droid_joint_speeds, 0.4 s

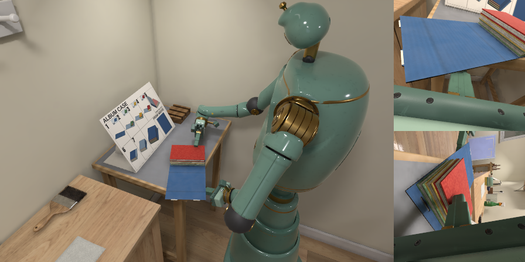R joints 29 10 -13 51 119 -109 16, 443 -84 897, -15 92 -35, -13 34 93, 0. L joints 23 33 -100 92 -38 -85 -36, 330 128 825, 94 -16 -31, -17 -99 1, 0. Torso joints 449. Base. Camera 83 887 1733, 28 -76 -59, -93 -36 1

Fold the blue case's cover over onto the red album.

[0.01, 0.00, 0.00, -0.02, 0.00, 0.00, -0.01, 1.00, 0.05, 0.14, 0.05, 0.37, 0.18, -0.02, -0.27, 1.00, 0.000, 0.000, 0.000, 0.000]
